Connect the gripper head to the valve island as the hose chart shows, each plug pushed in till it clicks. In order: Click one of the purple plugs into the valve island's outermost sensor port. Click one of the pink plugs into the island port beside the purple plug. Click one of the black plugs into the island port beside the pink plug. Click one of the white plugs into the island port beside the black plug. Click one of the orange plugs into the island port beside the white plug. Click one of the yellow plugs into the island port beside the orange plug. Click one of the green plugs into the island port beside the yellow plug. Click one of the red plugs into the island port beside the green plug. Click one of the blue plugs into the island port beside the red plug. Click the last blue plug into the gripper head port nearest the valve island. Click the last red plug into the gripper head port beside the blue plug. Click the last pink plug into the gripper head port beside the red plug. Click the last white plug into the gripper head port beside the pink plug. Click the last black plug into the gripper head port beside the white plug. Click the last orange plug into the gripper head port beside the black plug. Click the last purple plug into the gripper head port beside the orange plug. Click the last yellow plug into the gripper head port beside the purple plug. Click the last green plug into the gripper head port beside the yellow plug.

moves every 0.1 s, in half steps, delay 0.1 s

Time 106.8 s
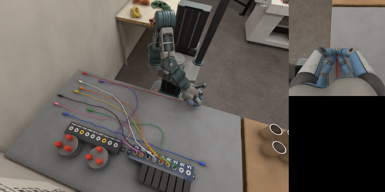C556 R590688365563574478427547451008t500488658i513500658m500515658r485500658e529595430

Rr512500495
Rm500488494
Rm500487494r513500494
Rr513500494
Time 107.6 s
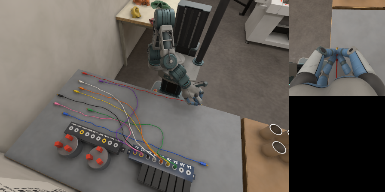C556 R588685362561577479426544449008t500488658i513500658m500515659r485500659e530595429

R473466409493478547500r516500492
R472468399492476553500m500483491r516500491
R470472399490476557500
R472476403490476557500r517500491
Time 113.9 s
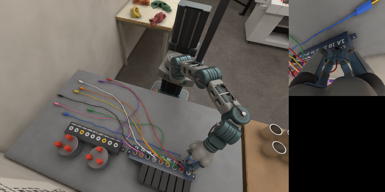C556 R555685275457584467498463407000t500491657i510500658m500509656r490500657e580627362

R507488507t500489500i510500500m500510501r491500501
R509488507t500491501
R508494503
Re510488503
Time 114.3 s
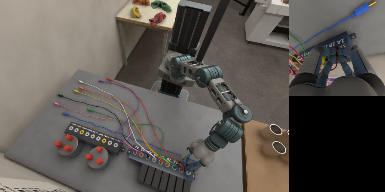C556 R556683276457584467498463407018t500481657i518500657m500518657r482500657e581626363

R503498507t500496500i505500500m500505500r495500500
R518488529i504500500m500504500e508452531
R535478554r497500500
R554468577i501500500
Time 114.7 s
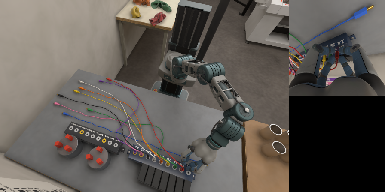C556 R558681279457584467498463407026t500477657i523500657m500523657r478500658e583617369

R566466586
R569470579502502498500t500501500i499500500
R568480560503508490500m500499500
R550490534503518476500
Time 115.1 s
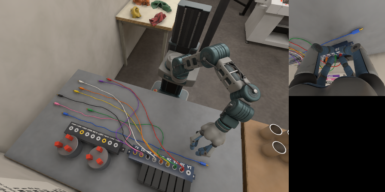C556 R572675296458585467497463407027t500477657i523500657m500523657r477500658e586606381

R531496511503530462500
R519502495503540450500
R514506488502544442500
R508506485503546440500
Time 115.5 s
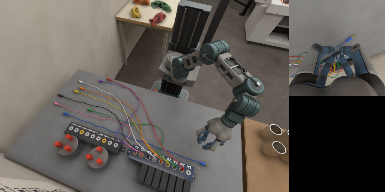C556 R580675298477594476466469411025t500478657i522500657m500522657r477500658e579606381

R505506482503546440500
R505508479501546437500
R501510478501546437500
R496514475501544436500
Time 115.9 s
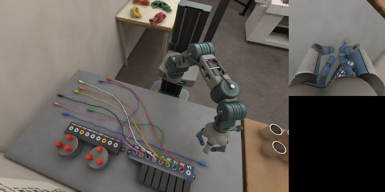C556 R583677294510597478430491429025t500478657i522500657m500522657r477500658e561607378

R496518471501544436500
R493520467501546436500
R491522464503544440500
R489524462502536448500
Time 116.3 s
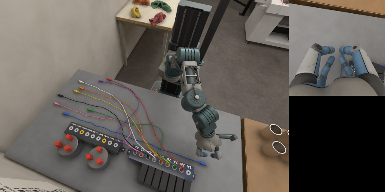C556 R583680288541586471414526456025t500478657i522500657m500522657r477500658e549612374

R487524462500528460500
R487520466499516476500
R488516472499506490500
R494510483
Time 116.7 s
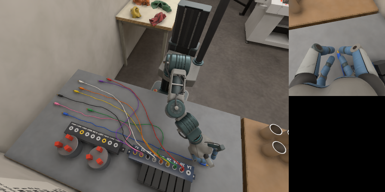C556 R582683281555575463417546470025t500478657i522500657m500522657r477500658e544617370

hold
hold
R498500500
hold
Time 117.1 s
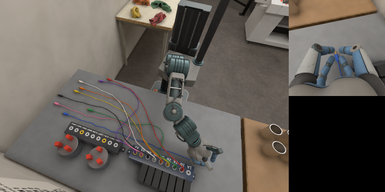C556 R581685279556575463417547471025t500478657i522500657m500522657r477500658e543619368

hold
R502516498498504500500
R504534499498506500500
R506542499
R504540499500502500500t500504500i495500500m500495500r505500500
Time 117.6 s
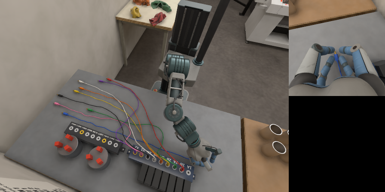C556 R582689279555574461416547472025t500478657i522500657m500522657r477500658e544619368

R502534498500502500500
R500526500t500504500i495500500m500495500r505500500
Rt500504500i495500500m500495500r505500500
R500502502500502500500t500504500i495500500m500495500r505500500
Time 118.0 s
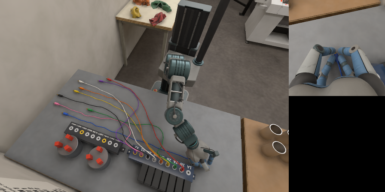C556 R582696278555574461416547473016t500482657i517500658m500517657r482500658e544620367

R504498511500508500500t500504500i495500500m500495500r506500500
R509496522500516500500t500504500i495500500m500494499r507500499
R512500528500518500500t500504500i495500500m500493499r508500499
R510504526500518500500t500494500i507500500m500504499r496500498
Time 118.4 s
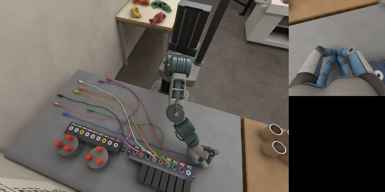C556 R583695281552574456414548479009t500487657i512500658m500515659r484500659e547614372

R504504515t500490500i511500500m500509498r492500497
R501498508m500510497r490500497
R498480502m500509498
R498458500500498500500m500503500r498500500
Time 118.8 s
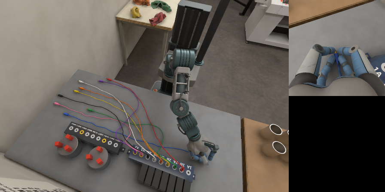C556 R584695284549574453413548485025t500478657i521500658m500523657r477500657e548611375

R498452500500486500500m500499501r501500501
R498460500500472500500r502500501
R494472499500462500500
R496478499500456500500m500499500
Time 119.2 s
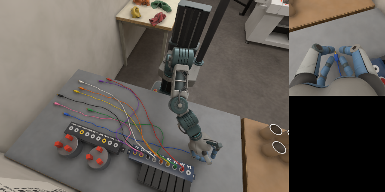C556 R584687284553574458415547476027t500478658i522500658m500524657r476500657e546611374

R496490499500458500500
R496502501500464500500
R497506504
R500504502500492498500
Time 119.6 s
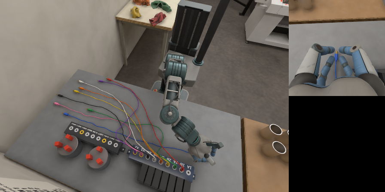C556 R583684285562574476426546452026t500478658i522500658m500523657r477500658e540627363

hold
R500502500
hold
hold
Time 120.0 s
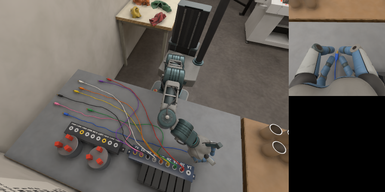C556 R583685285563574477427547451026t500478658i522500658m500523657r477500658e540629363

R502508498502514500500
R504522501502524500500
R503536507502520502500
R499546504500512502500
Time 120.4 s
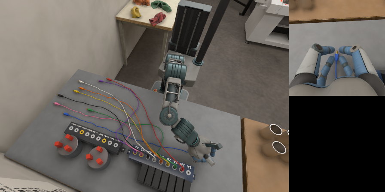C556 R584687285561574472423548458026t500478658i522500658m500523657r477500658e541622366

R498544500
R500530500
R500516500
hold
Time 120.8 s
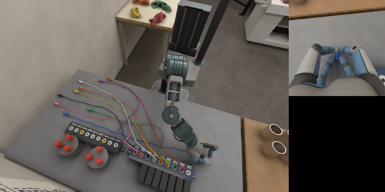C556 R584696285559574469421547462026t500478658i522500658m500523657r477500658e542621367

hold
Rt500505500i494500499m500496500r505500500
hold
Rt500505500i494500500m500496500r505500500
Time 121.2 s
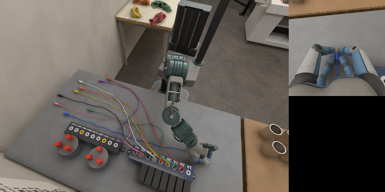C556 R584696285559574469421547462020t500481658i518500657m500521657r480500658e542621367

Rt500505500i495500500m500495500r505500500
Rt500505500i495500500m500495500r506500500
Rt500505500i495500500m500494500r506500500
Rt500506500i495500500m500493499r508500499
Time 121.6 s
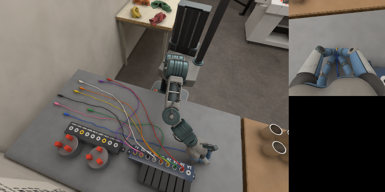C556 R584696285559574469421547462012t500487658i513500658m500519659r483500659e542621367

Rt500506500i495500500m500492499r509500498
Rt500506499i494500499m500491498r510500497
Rt500505499i494500499m500490498r511500497
Rm500489497
R500500500t500504498i495500498m500492497r508500497
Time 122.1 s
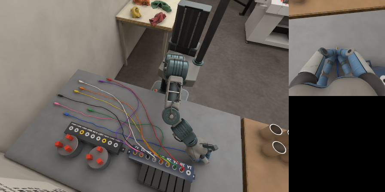C556 R583696285559574469421547462008t500490659i511500660m500517661r484500661e542621367

R500498500t500506497i493500496m500489495r511500495
Rt500504497i495500496m500491495r509500495
Rt500500498i500500498m500493496r506500496
Rt500497498i502500498m500497497r503500497
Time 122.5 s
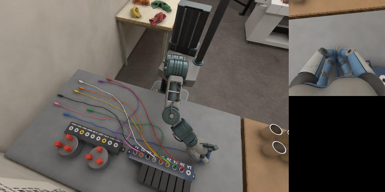C556 R583695285559574469421547462006t500490658i511500659m500515660r486500660e542621367

Rt500497499i502500499r503500497
Rm500496497
Rm500495498r504500497
R500494500m500494498r505500497
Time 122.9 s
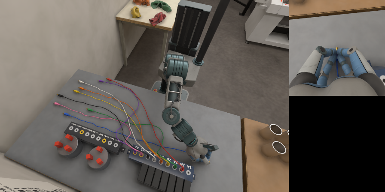C556 R584695285559574469421547462010t500487658i513500658m500516659r485500659e542621367

R498486500t500501500m500493497
R498476500i499500500m500493497r506500497
R498470500m500493497r507500497
R498466500m500492497r508500497
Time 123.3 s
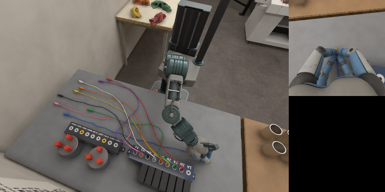C556 R583692285559574469421547462009t500487658i513500658m500515659r485500659e542620368

R498466502m500491496r508500496
R500478502r509500496
hold
R500498500m500490495r510500495
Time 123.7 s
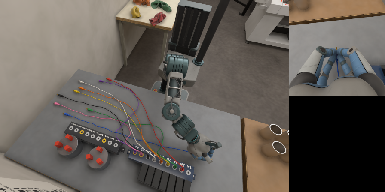C556 R583686285559574469421547462008t500487658i513500658m500515659r485500659e542618369

Rm500489495r511500495
hold
Rm500488494r512500494
R500496502500498502500r513500494
R499480506499494510500
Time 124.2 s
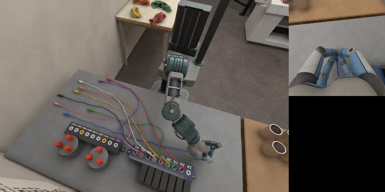C556 R583686285559574469421547462008t500487658i513500658m500515659r485500659e542618369

R499460510495488521500m500487493r514500493
R495450509493480537500m500486493
R491450505491474549500r515500493
R488458498490472553500m500486492r515500492
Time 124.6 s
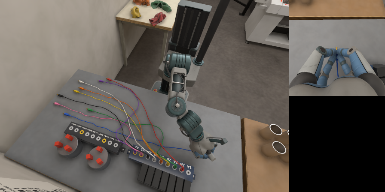C556 R581678287547584472418529451008t500487658i513500658m500515659r485500659e548613372

R487466494488470555500m500485492r516500492
R485472492488470557500
R487476490490470557500m500484492r516500491
R488480488489472559500m500484491r517500491
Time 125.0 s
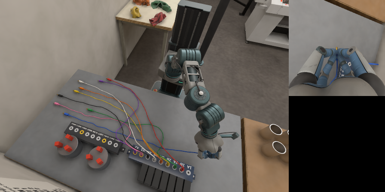C556 R578672286518594471426494433008t500487658i513500658m500515659r486500659e559609375

R486484486487472559500m500483491
R484490488487472559500r517500490
R482494487487472559500m500483491r518500490
R480500487489472561500m500482490
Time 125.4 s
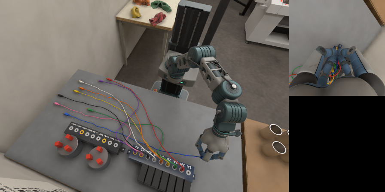C556 R574669282488592464451463421008t500487658i513500658m500514658r486500659e574608376

R478504485489472561500r518500490
R478508483487472561500r519500489
R477514480487470559500m500481490
R477520480487470559500m500481489
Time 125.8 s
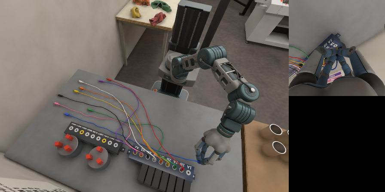C556 R568670278462578451488443419008t500487658i513500658m500514658r486500659e583609377

R475528478488474553500r520500488
R479536479492480539500m500480489
R479540481494488525500m500480488
R486538486496494514500m500479488r521500488
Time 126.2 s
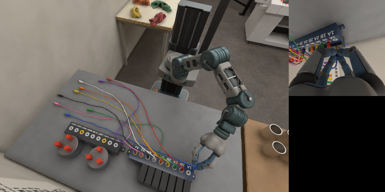C556 R563675273449560439520439423008t500487658i513500658m500514658r486500658e586612374

R491532491r521500487
R497518495
Rm500478487r522500487
hold
